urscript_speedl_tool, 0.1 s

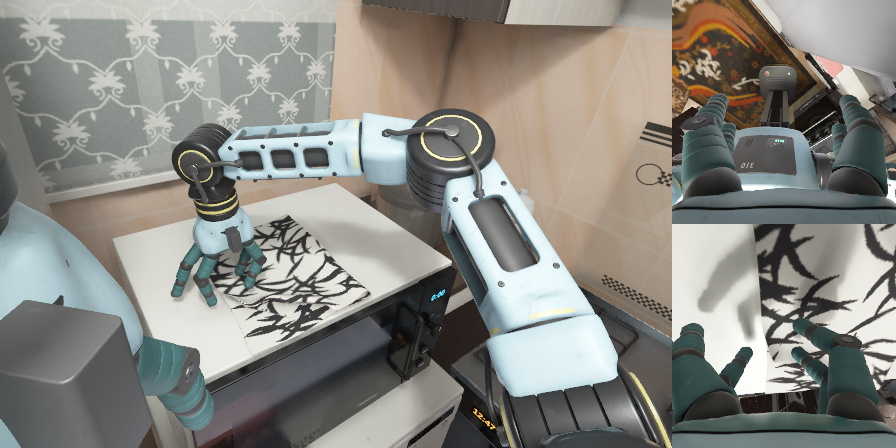R -136 426 499, 9 99 6, 80 -11 58, 86, tips 19 -85 120, 19 17 131, -19 16 132, -19 -46 132. L -82 175 51, 0 100 0, 16 0 99, 112, tips 19 66 131, 19 -66 131, -19 -66 131, -19 66 131. Camera 458, 4 53 85, 100 -7 0

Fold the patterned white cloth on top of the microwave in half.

speedl(in_tool([0.000, 0.000, 0.000, 0.00, 0.00, 0.00]), a=5) # right
rq_move(43) # right
set_thumb([0.000, 0.000, 0.000]) # right
set_index([0.000, 0.000, 0.000]) # right
set_middle([0.000, 0.000, 0.000]) # right
set_ring([0.000, -0.047, -0.014]) # right
speedl(in_tool([0.000, 0.000, 0.000, 0.00, 0.00, 0.00]), a=5) # left
rq_move(0) # left
set_thumb([0.000, 0.000, 0.000]) # left
set_index([0.000, 0.000, 0.000]) # left
set_middle([0.000, 0.000, 0.000]) # left
set_ring([0.000, 0.000, 0.000]) # left
